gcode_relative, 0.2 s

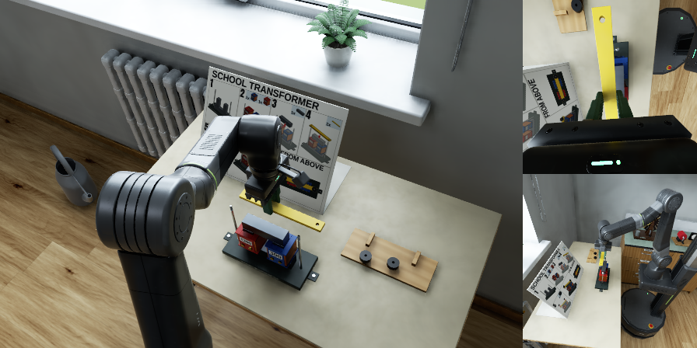R 503 126 212, 0 0 -100, -100 -9 0, 23. Base. Camera 11 -308 1110, 47 43 -77, 58 -81 -10

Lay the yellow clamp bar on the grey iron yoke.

G91 G1 X-17.8 Y25.0 Z-4.4 A0.0 B0.0 C0.0 S0.3
